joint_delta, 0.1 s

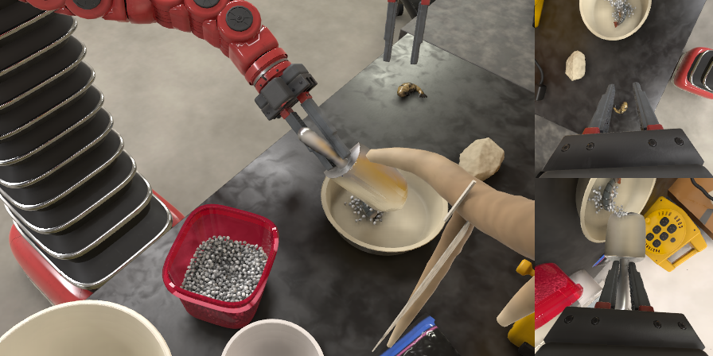R joints -71 12 20 11 -31 -18 127, 739 99 144, 90 -12 -41, 40 58 71, 17. L joints 36 34 -6 -12 -151 18 -106, 683 355 143, 23 -29 -93, -89 -44 -8, 33. Torso joints 884. Camera 1015 -346 732, -42 46 -78, 74 67 0

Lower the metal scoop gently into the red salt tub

R457485493486315517626484
